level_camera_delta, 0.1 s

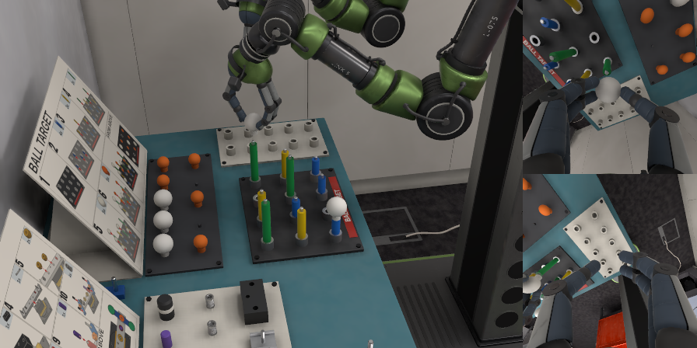R -36 637 1333, 0 100 0, 34 0 94, 26, tips 0 -22 146, 12 21 147, -12 21 147. L -45 678 1132, -1 100 0, -89 -1 46, 28, tips 0 22 144, 12 -23 146, -12 -24 146. Base. Camera 843, -2 59 81, 100 4 0

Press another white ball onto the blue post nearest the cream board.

R500500500500500500500t500500500i500500500m500500500 L565500502500500499485t500482494i500515495m500516495 B500500500
